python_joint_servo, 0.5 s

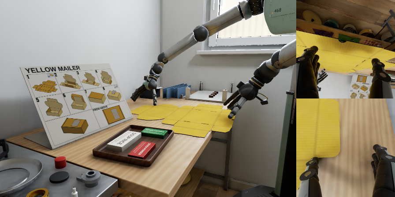R joints 58 41 -97 31 -23 30 138, 685 -472 867, 49 31 -81, 69 -71 15, 126, tips 0 -77 144, 23 74 147, 0 74 147, -23 74 147. L joints 62 32 -118 110 -9 -46 3, 425 -6 892, 42 -40 -81, 63 77 -5, 126, tips 0 76 145, 23 -74 146, 0 -74 147, -23 -74 147. Torso joints 916. Base. Camera 1101 731 1138, -34 -92 -20, -94 35 -1
right.servo_j([1.010, 0.724, -1.685, 0.536, -0.393, 0.519, 2.415])
right.gripper.move(0.126)
right.move_thumb(0.000, -0.077, 0.144)
right.move_index(0.023, 0.074, 0.147)
right.move_middle(0.000, 0.074, 0.147)
right.move_ring(-0.023, 0.074, 0.147)
left.servo_j([1.073, 0.553, -2.053, 1.923, -0.154, -0.800, 0.049])
left.gripper.move(0.126)
left.move_thumb(0.000, 0.076, 0.145)
left.move_index(0.023, -0.074, 0.146)
left.move_middle(0.000, -0.074, 0.147)
left.move_ring(-0.023, -0.074, 0.147)
torso.move(0.916)
base.move(0.000, 0.000, 0.000)

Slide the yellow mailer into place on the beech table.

right.servo_j([1.010, 0.693, -1.686, 0.504, -0.391, 0.515, 2.418])
right.move_thumb(0.000, -0.074, 0.146)
